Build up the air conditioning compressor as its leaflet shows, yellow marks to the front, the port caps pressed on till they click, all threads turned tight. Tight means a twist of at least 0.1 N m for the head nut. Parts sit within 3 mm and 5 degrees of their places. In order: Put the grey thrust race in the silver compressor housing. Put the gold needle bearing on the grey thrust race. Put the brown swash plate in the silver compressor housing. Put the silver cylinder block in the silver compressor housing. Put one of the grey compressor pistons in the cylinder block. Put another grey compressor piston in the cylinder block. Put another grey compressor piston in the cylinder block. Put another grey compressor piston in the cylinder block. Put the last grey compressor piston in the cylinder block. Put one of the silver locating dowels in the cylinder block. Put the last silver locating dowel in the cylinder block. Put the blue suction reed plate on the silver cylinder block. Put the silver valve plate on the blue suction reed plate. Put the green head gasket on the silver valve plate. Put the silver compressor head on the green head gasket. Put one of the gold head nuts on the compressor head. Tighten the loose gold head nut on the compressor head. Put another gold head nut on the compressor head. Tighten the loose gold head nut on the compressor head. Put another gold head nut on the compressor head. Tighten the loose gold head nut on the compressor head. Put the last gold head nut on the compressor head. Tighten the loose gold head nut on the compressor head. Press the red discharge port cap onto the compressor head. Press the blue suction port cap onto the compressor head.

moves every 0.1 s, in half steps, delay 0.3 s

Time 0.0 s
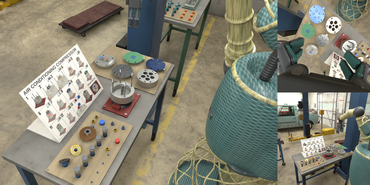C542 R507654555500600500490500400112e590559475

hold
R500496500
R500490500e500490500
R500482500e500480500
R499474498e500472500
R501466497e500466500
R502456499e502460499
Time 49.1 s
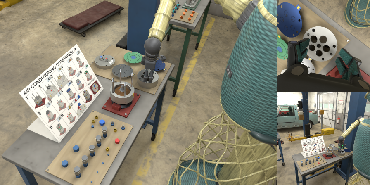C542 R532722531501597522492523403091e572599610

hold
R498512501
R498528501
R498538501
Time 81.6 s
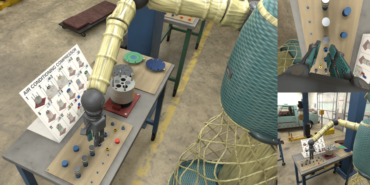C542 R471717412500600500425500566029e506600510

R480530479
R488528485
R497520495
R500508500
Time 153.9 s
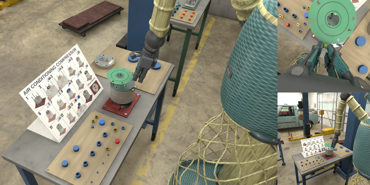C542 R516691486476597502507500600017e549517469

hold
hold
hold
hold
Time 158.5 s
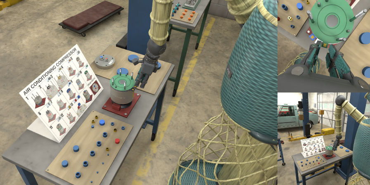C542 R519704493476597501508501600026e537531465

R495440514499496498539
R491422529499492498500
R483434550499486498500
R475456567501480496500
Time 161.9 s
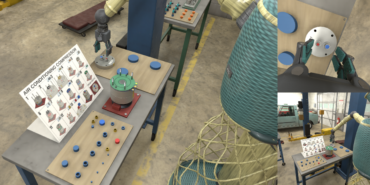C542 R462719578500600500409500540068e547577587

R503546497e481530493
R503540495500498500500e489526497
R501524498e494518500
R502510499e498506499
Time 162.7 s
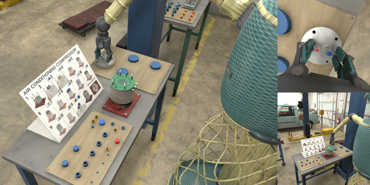C542 R462731578500600500408500538068e543585585

R501498498500500500460
R502498499500500500460
R501498498500500500490
R499498498500500500490
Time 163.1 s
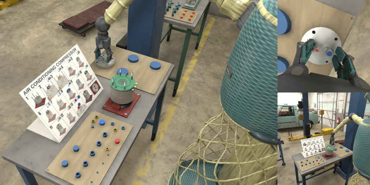C542 R462731578500600500408500538065e543585585

R499498498500500500490
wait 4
R502488499
R501474498
R505450486
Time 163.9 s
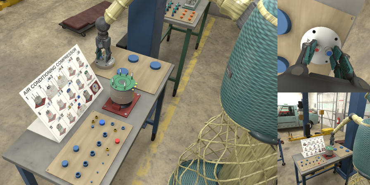C542 R462731578500600500408500538052e543585585

R512430474
R520408457e524428496
R524398444e526416489
R529398432e527416484
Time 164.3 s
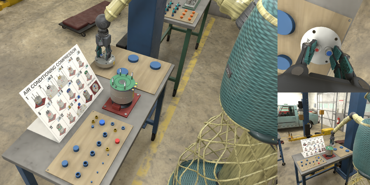C542 R463725576500600500408500538052e545581586

R534404427e526420482
R537412422e525424479
R537418415e522428473
R541426408e518432468
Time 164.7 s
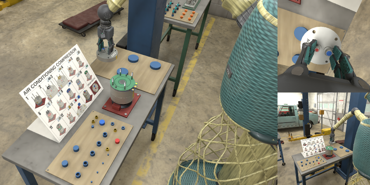C542 R468704564499600500408499538052e551564584

R542432404e515434463
R546442401e511438456
R546452396e505444451
R550462393498498499500e498450447
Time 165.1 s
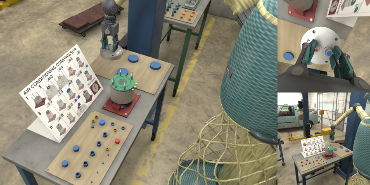C542 R477688546500600500408499538052e556547578

R548472394e493456442
R545484399e486464440
R543494407e482472441
R534498427e483482451
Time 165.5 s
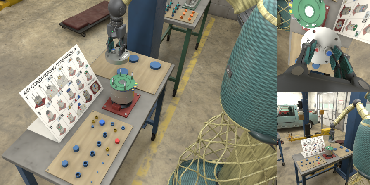C542 R487679524500600500407500538052e557534567

R526500441e487488460
R519500462e491494474
R513500478e494498485
R508498490e498500494
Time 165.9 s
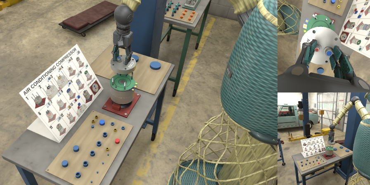C542 R496679504500600500407500538052e552526551

R503496495
hold
hold
R497498488
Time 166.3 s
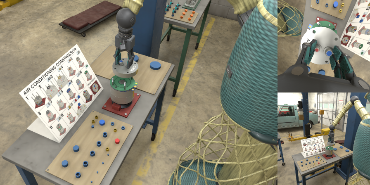C542 R497680501500600500407500537052e552526549

R492500477
R490504470500498500500
R490508470
R493510481
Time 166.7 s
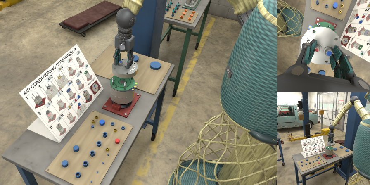C542 R496680499500600500407500538052e550526547

R498512492
R501518498
R502524499
R500534500e475516478
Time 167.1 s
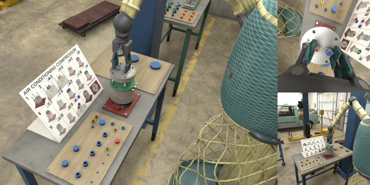C542 R494683495500600500407500537052e547528544

R499542498e470520473
R501534498e476520482
R502520499e487514491
R502506499e495506497
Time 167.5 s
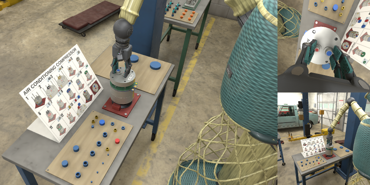C542 R494690495500600500407500537052e542531541

Re498502501
hold
hold
R500496500
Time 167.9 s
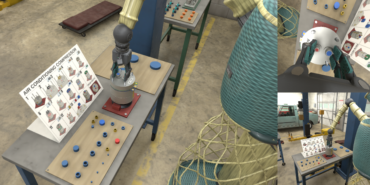C542 R494695495500600500407500537052e538534538

hold
hold
hold
R501500498500500500511
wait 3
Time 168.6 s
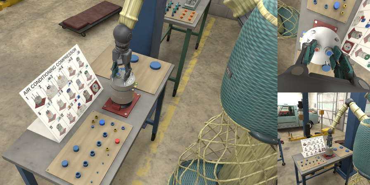C542 R494695495500600500407500537053e538534538

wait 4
R501500502
hold
hold
hold
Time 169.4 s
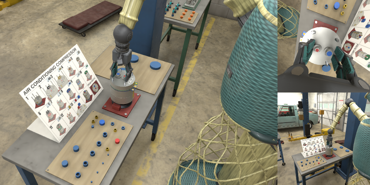C542 R494695495500600500407500537064e538534538

R501486498
R499474496500498500500
R489466482501494502500
R475466463500486500500
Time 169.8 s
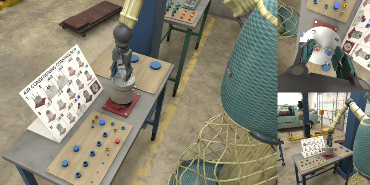C542 R495695495500600500407500537064e538534538

R452482436500462500500e478524496
R434504416500438500500e455550485
R426530412502424499500e437576482
R428552418501416502500e430594480
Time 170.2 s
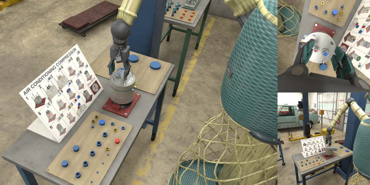C542 R490688489499600500404499528064e541532540

R436576432501414502500e432604479
R444592447501414502500e437612480
R452604461501414502500e445612482
R460606474499418502500e455610487
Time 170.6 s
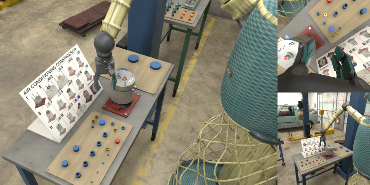C542 R475696471500600500405500469064e528548536

R471598485499426502500e467596492
R481582493499440502500
R489556497501460504500
R494534500501476504500
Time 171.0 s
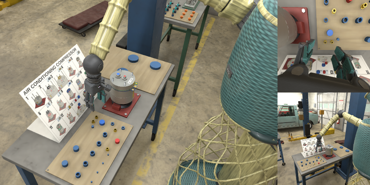C542 R465718463501600500442501418064e515573532

R498514501499488502500
hold
R501500502500500500500
R500500500
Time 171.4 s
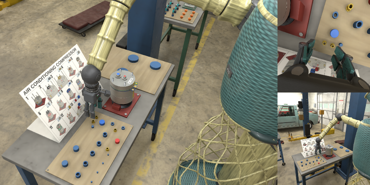C542 R462729463500600500467500406064e512586531

R501500498500500500460
R501500498500500500460
R500500500500500500460
R500500500500500500470
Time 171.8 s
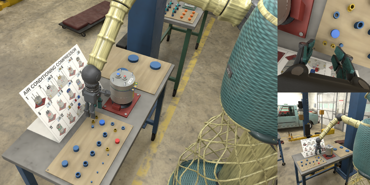C542 R462729463500600500467500405063e512586531

hold
hold
R502500499
R506508498
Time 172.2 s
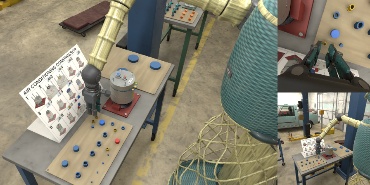C542 R462729463500600500467500405022e512586531

R510518497
R514530496
R513538494
R510532497
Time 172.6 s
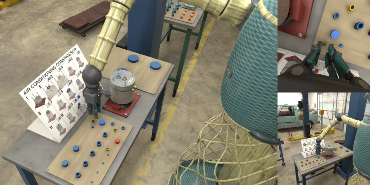C542 R463731462500600500467500405020e511587531

R504520501
R500508500
hold
hold
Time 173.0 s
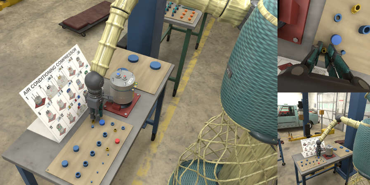C542 R465738462500600500467500405020e510591529

R500500500
R500500500500500500480
hold
hold
hold
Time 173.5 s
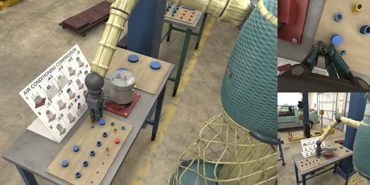C542 R465738462500600500467500405020e510592529

hold
hold
R500484500
R502464499
R505432503500492500500e514446515
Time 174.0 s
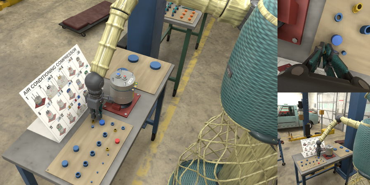C542 R465738462500600500467500405006e510592529

R513406509502480499500
R521386517502466499500
R530382527502454499500
R541388537499450498500
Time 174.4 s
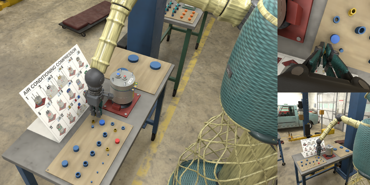C542 R466728462499600500472499404006e513581533

R552396546501448498500e558434577
R563408555502446499500e566438582
R574420565502446499500e572450590
R583444575501448498500
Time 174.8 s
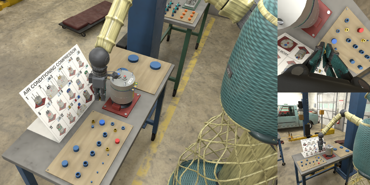C542 R472705468499600500501500400006e521569544

R587466578501450498500
R580490572501454498500
R566504559501462498500
R543508538501474498500
